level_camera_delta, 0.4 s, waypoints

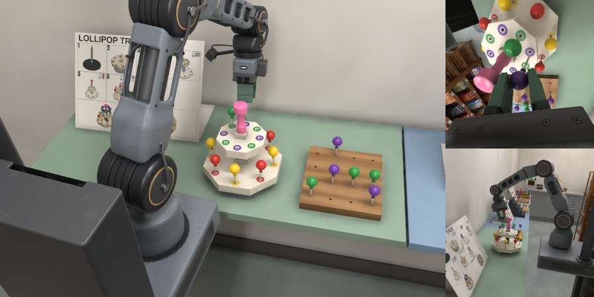R 19 664 937, -7 96 -26, 24 27 93, 26. Base. Camera 894, -4 67 74, 100 6 0

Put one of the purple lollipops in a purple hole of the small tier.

R501517499500500500495 B500500500
